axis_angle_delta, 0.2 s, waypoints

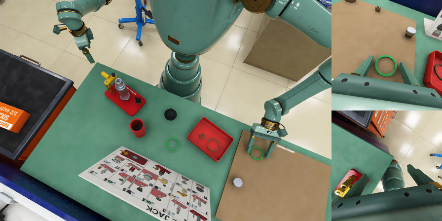R 389 -311 132, 0 0 -100, -60 -80 0, 110. L 311 578 25, 74 27 -61, 35 -94 0, 72. Base. Camera 660 321 853, -30 -21 -93, -58 81 1

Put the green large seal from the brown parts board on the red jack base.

right position: 0.0 0.1 0.0; rotation: -0.70 -0.55 -0.45 0.2
left position: 0.2 0.1 -0.4; rotation: -0.09 0.85 -0.53 0.6
base: 0.0 0.0 0.0
